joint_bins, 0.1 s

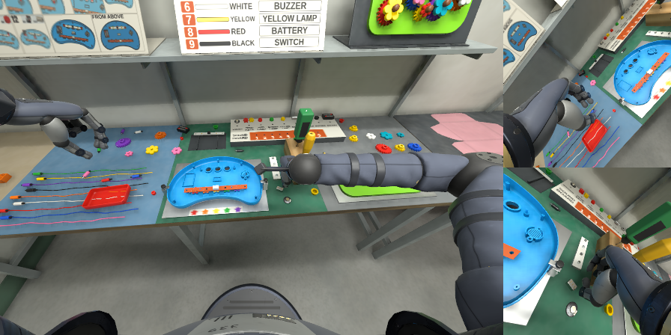R joints 80 41 -97 122 36 -82 90, 502 -112 45, 6 -1 -100, 100 -3 6, 5, tips 17 32 107, 18 62 108, 6 43 74, -10 40 66, -21 40 60. L joints 73 91 -44 124 93 -79 21, 420 360 268, 0 0 -100, -97 25 0, 19, tips 15 -30 124, 24 -64 126, 7 -63 126, -10 -40 66, -22 -39 60. Torso joints 605. Base. Head 0 49. Camera 128 0 534, 66 0 -75, 0 -100 0

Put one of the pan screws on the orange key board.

128 129 127 123 127 141 116 14 128 128 128 128 128 128 128 128 128 128 128 128 128 128 128 128 128 128 128 128 128 128 50 128 128 128 128 128 128 128 128 128 128 128 128 128 128 128 128 128 128 128 128 128
